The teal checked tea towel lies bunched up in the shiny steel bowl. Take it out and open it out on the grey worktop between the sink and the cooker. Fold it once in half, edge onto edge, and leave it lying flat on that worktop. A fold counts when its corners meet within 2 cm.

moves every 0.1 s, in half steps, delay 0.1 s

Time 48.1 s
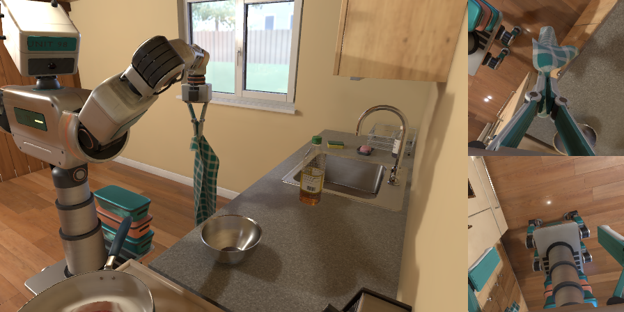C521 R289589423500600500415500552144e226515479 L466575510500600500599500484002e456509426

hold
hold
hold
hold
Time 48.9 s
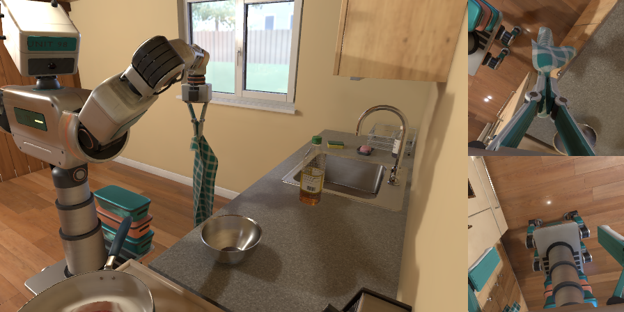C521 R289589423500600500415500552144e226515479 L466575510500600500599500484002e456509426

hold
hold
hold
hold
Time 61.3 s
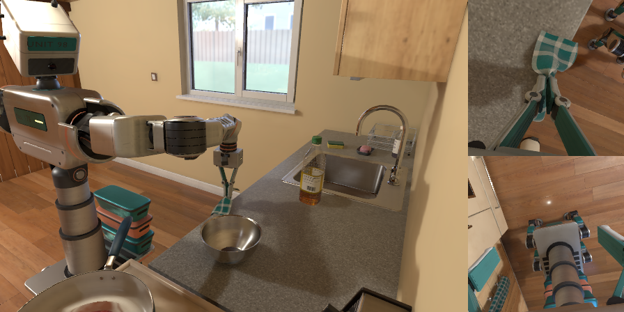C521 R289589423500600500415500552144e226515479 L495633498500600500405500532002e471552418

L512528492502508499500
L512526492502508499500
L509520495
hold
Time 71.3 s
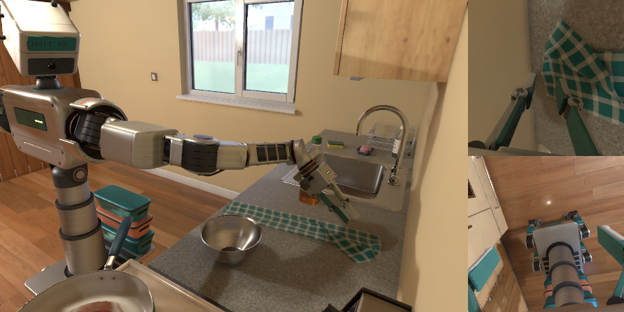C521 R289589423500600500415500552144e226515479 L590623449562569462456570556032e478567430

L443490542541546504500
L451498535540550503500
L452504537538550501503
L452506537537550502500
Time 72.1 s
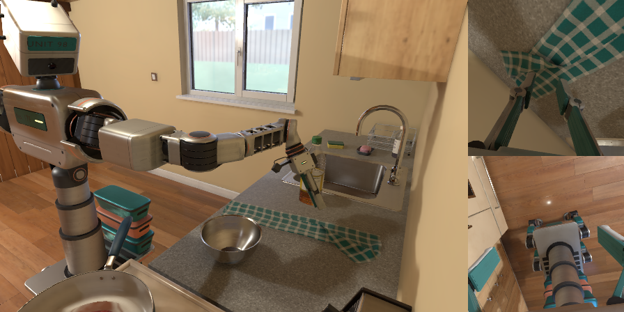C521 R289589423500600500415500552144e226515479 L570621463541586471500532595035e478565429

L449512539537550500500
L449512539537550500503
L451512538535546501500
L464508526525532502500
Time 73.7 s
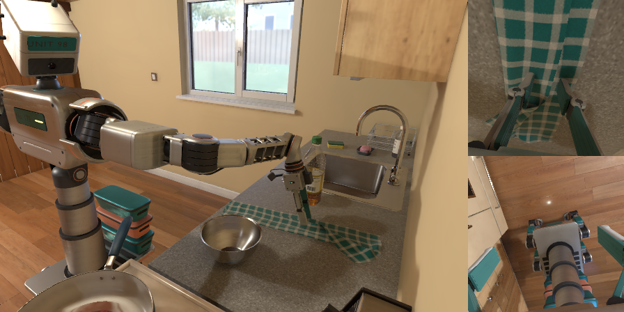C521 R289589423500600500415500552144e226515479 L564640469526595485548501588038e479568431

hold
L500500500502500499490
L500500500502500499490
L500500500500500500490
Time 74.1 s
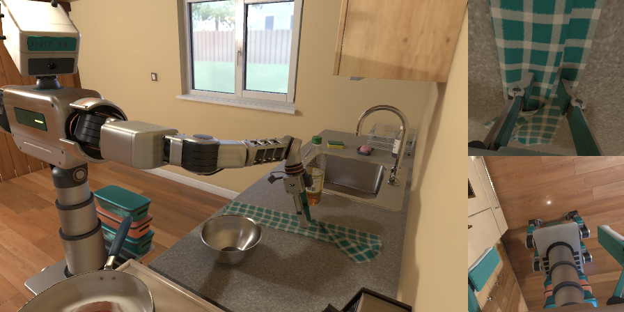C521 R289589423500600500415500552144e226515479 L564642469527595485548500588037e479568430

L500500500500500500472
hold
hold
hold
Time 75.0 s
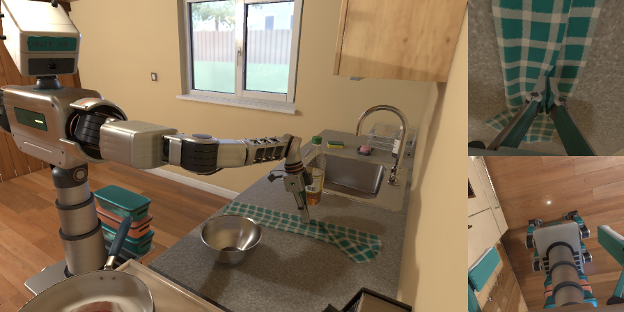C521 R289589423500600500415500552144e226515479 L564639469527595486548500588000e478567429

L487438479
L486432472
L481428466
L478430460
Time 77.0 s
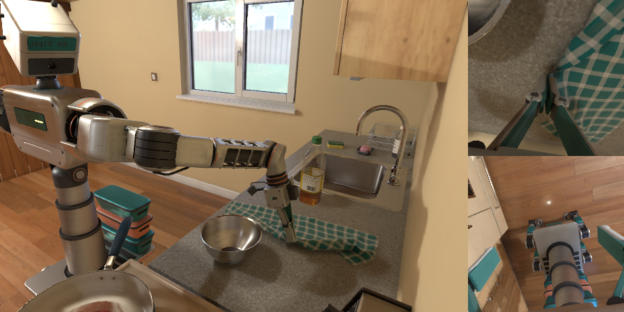C521 R289589423500600500415500552144e226515479 L546637435527595485548500588000e458554401

hold
hold
hold
L500504500500500500510
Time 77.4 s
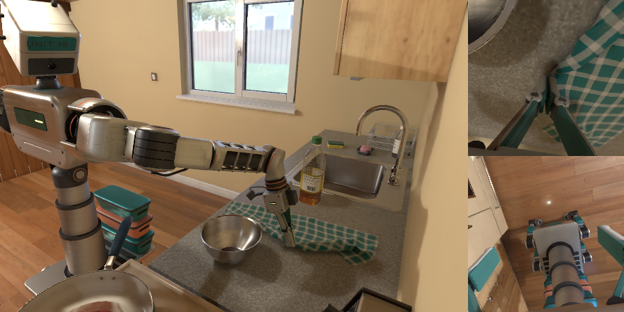C521 R289589423500600500415500552144e226515479 L545639434527595486548500588000e458554401

L497506500500500500514
L496508498
L493508495
L489502488500500500503
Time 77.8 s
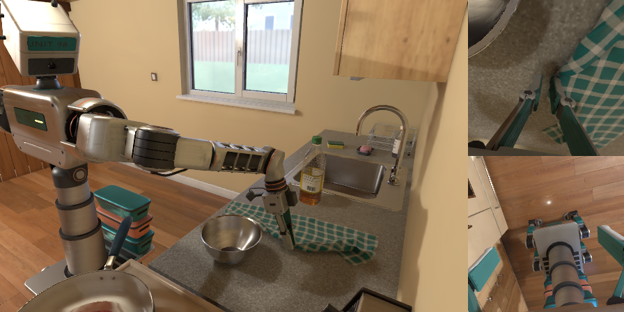C521 R289589423500600500415500552144e226515479 L545640434527595486548500588014e458554401

L484490482500500500512
L481454490
L478420511500500500504
L470408550502498506500
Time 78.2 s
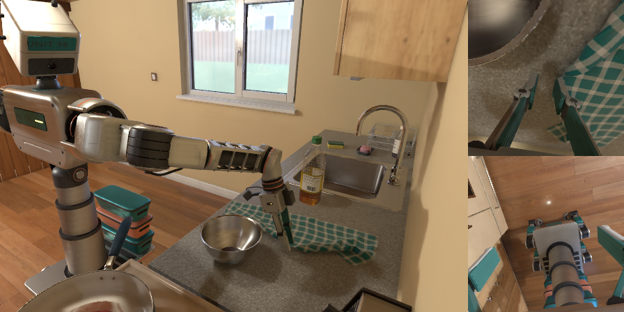C521 R289589423500600500415500552144e226515479 L542636432527595486548500588029e455553399

L459420581505498512503
L452444606506498516500
L447464618506498519500
L444474624507496520500
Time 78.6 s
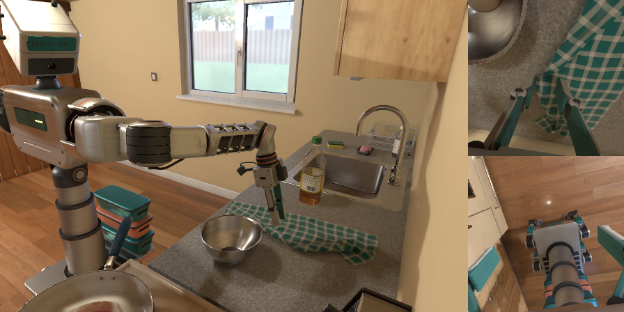C521 R289589423500600500415500552144e226515479 L535623446522597489547500589033e455550399

L442480625509498522504
L437492622510506520500
L431506619510514518500
L425522611510526515500
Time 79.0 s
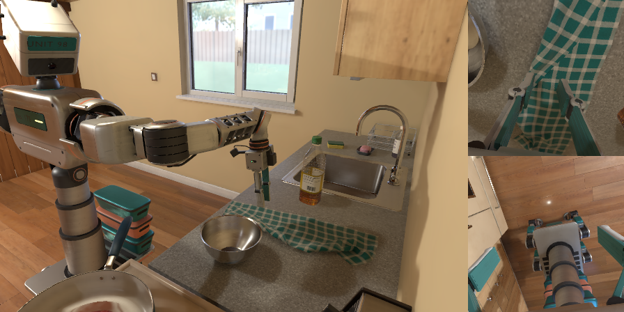C521 R289589423500600500415500552144e226515479 L524620467511599493547501588037e462552406

L421534604511534512500
L417544600509540511500
L422546593509540511500
L445532564507528508500
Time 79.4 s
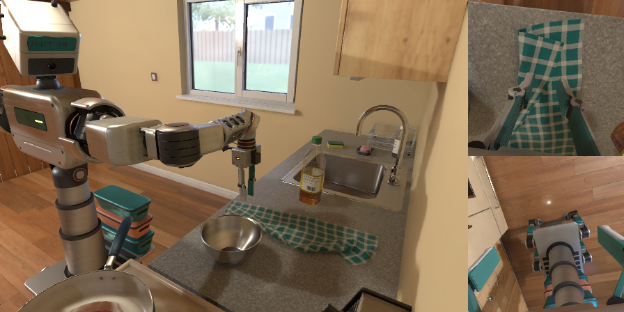C521 R289589423500600500415500552144e226515479 L511626486503600498564500577037e468555413

L472516532
hold
L498502501501502502500
hold
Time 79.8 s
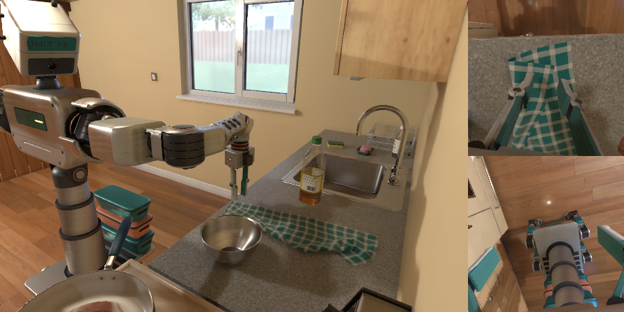C521 R289589423500600500415500552144e226515479 L505629492500600500571500570037e470557416

L500500500
L500506500
L500540500497500503500
L498574501495500504500
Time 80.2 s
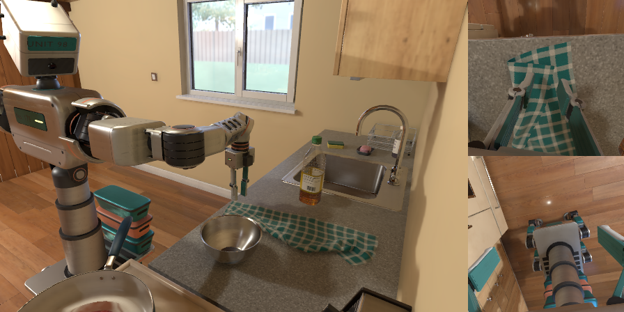C521 R289589423500600500415500552144e226515479 L505630492500600500572500570037e470557416

L500578503495498504500
L500558500
L500528500
L500512500500500500500
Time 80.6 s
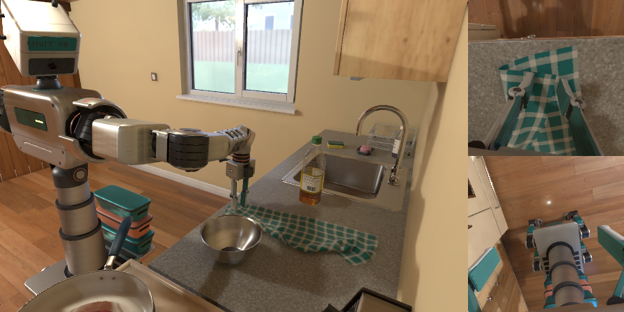C521 R289589423500600500415500552144e226515479 L505642492498600497571504570037e472560419

hold
L500502500500500500491
hold
hold
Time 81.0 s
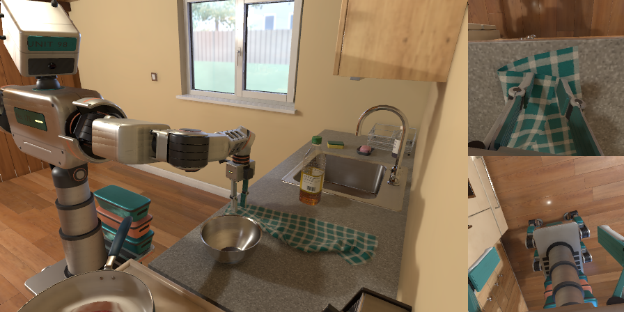C521 R289589423500600500415500552144e226515479 L505642492498600497571503570037e473560419

L500500500
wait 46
L500500500500500500490
L500500500500500500490
L500500500500500500490
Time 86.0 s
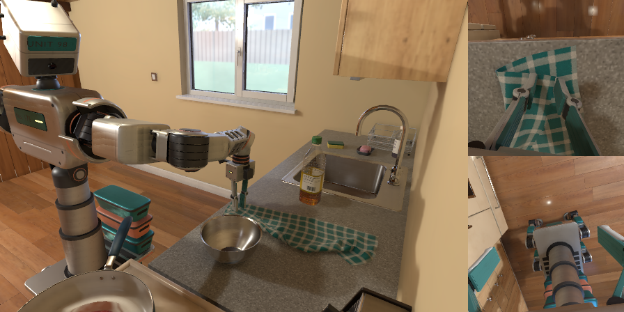C521 R289589423500600500415500552144e226515479 L505642492498600497571503570028e473560419

L500500500500500500490
L500500500500500500491
L500500500500500500491
L500500500500500500494
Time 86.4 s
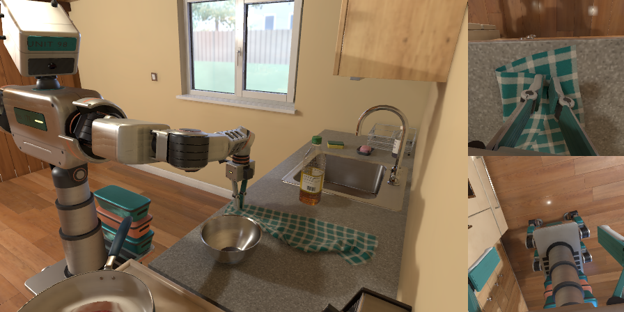C521 R289589423500600500415500552144e226515479 L505642492498600497571503570009e473560419

L500500500500500500491
hold
hold
hold
hold
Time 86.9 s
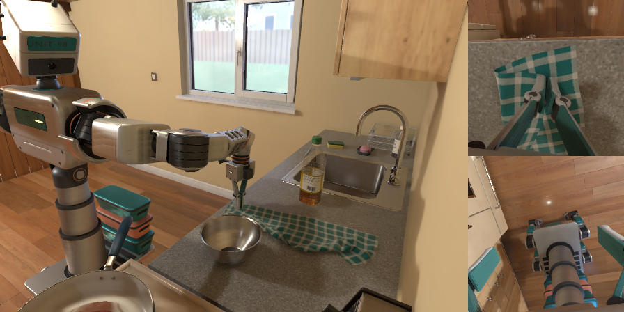C521 R289589423500600500415500552144e226515479 L505642492498600497571503570000e473560419

hold
hold
L497488497
L498474494
L496464493
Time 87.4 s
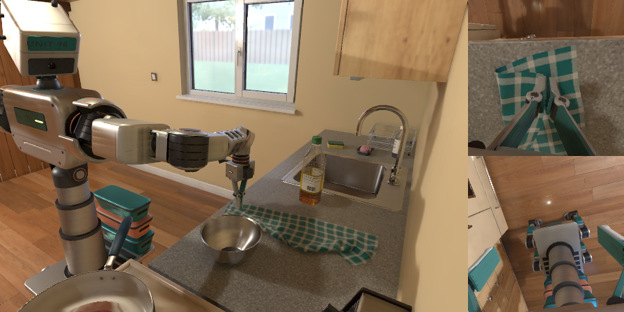C521 R289589423500600500415500552144e226515479 L505641492498600497571503570000e472560419

L495462491
L492460488
L490458485
L486456481
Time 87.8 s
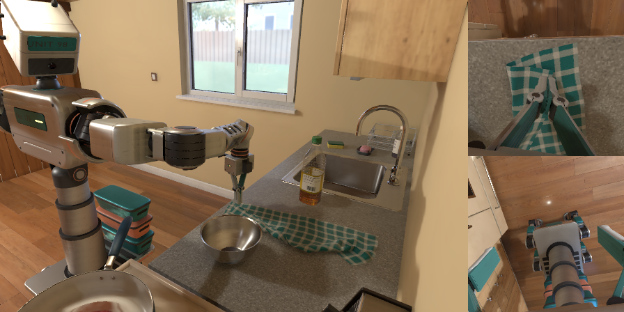C521 R289589423500600500415500552144e226515479 L504635490498600498571503570000e471558416

L483456478
L484464479
L491478487
hold
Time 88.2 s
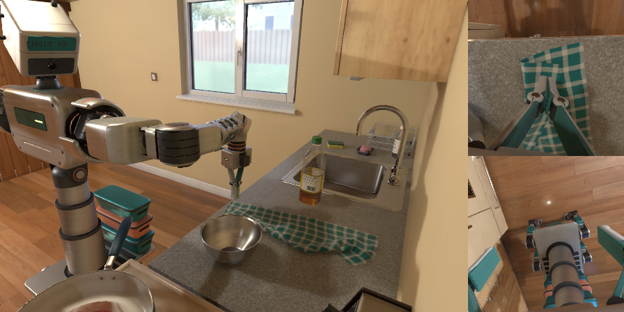C521 R289589423500600500415500552144e226515479 L501627487498600498571503570000e468555412

hold
hold
L508540512502490499537
L517576522505480496500
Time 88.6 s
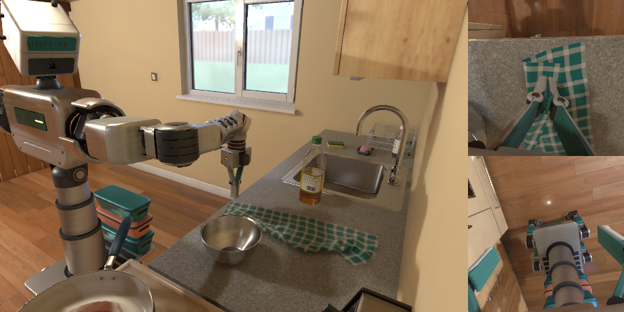C521 R289589423500600500415500552144e226515479 L501627487498600498571503571000e467554412

L517582522503480497500
L511560512
L504540505502496499500
L500530500
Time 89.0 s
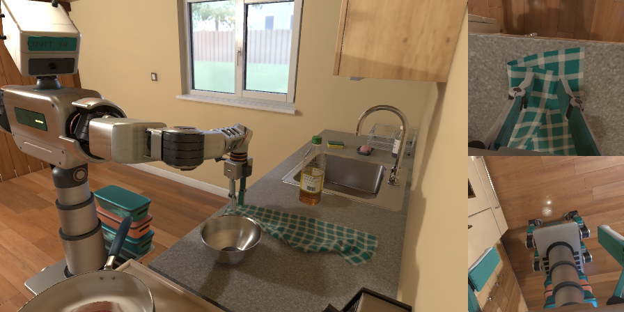C521 R289589423500600500415500552144e226515479 L504639490499600499564502577037e470558415

L500520500
L500512500
hold
hold
L500502500
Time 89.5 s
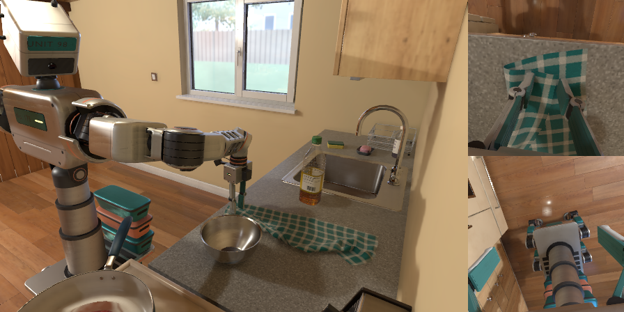C521 R289589423500600500415500552144e226515479 L504642490499600499563501577037e470558415

L500502500500500500490
hold
hold
L500502500502500499497
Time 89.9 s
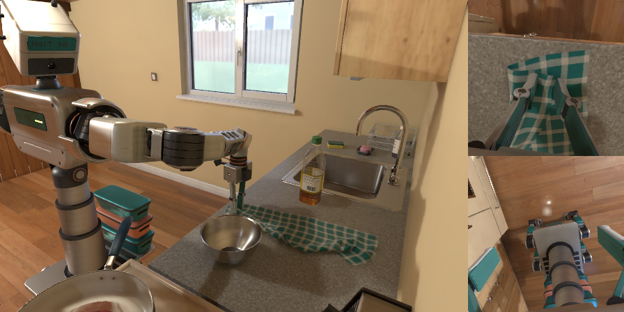C521 R289589423500600500415500552144e226515479 L504643490499600499563501577027e470558415

hold
hold
hold
hold
L500502500500500500490
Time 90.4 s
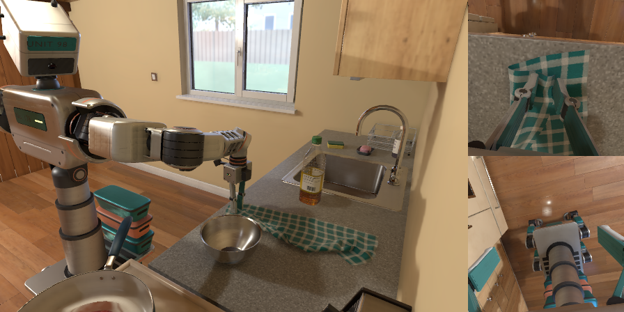C521 R289589423500600500415500552144e226515479 L504643490500600499563501577025e470558415

L500502500500500500490
L500502500500500500492
L501500502500500500492
L501500502500500500492
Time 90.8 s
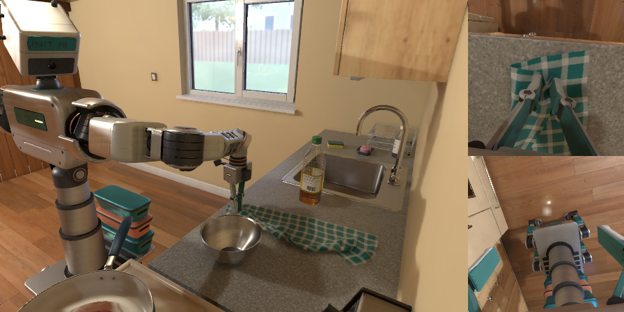C521 R289589423500600500415500552144e226515479 L504643490500600499563501577015e470558415

L501502502500500500494
hold
hold
L499502498500500500495
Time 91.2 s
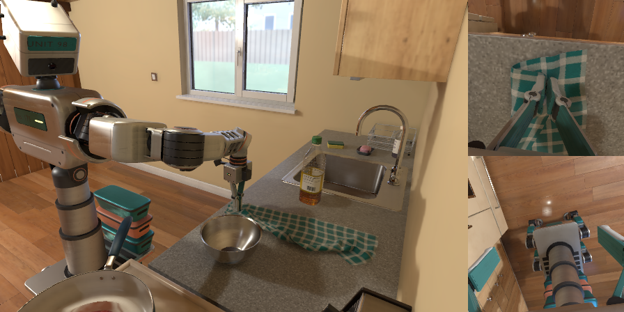C521 R289589423500600500415500552144e226515479 L504642490500600499563501577004e470558415

hold
hold
hold
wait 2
L497488497
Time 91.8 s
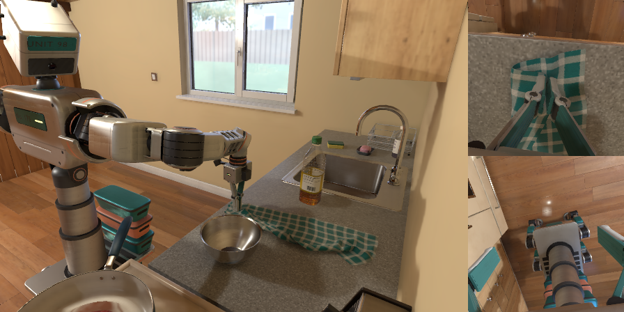C521 R289589423500600500415500552144e226515479 L504642490500600499563500578002e470558415

L496476495
L495464494
L492460491
L485460486501498502500
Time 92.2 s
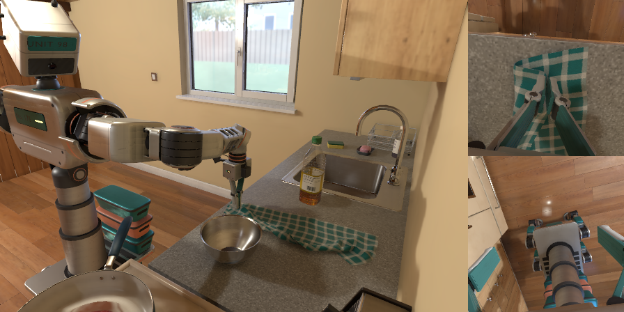C521 R289589423500600500415500552144e226515479 L503638489500600499563500577002e469557414

L479458479501494502500
L475458474500490500500
L469458471500488500500
L469460471498488501500
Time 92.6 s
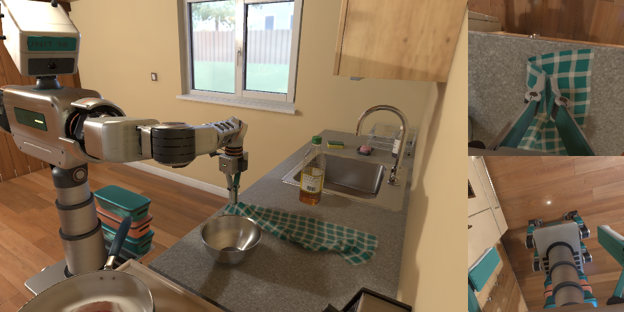C521 R289589423500600500415500552144e226515479 L499631485500600500560500580002e466554410

L471462473500490500500
L480474480500492500500
hold
L497496497500498503500
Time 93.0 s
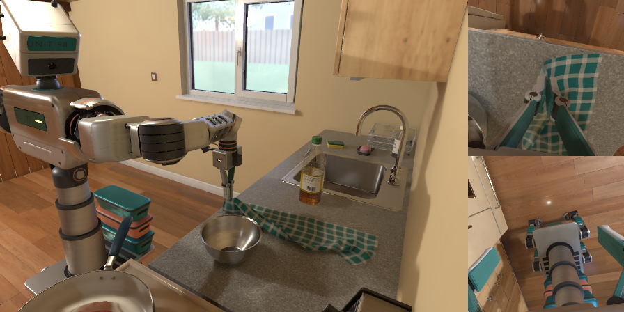C521 R289589423500600500415500552144e226515479 L495625481501600500555499583002e461550405

L500500500
hold
hold
hold
hold
